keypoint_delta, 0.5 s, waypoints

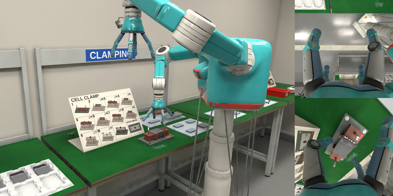R 73 498 1408, 1 100 1, 47 0 -88, 74, tips 0 -44 123, 96 0 109, 0 43 123, -97 0 108. L -51 77 907, 0 100 0, 7 0 100, 126, tips 0 73 123, 73 0 123, 0 -73 123, -73 0 123. Base. Camera 614, 0 25 97, 100 -2 0

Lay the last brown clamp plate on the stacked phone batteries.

R541495684497500504501500496t500500500i500500500m500499500r500500500 L501500500499500501499500501 B500500500
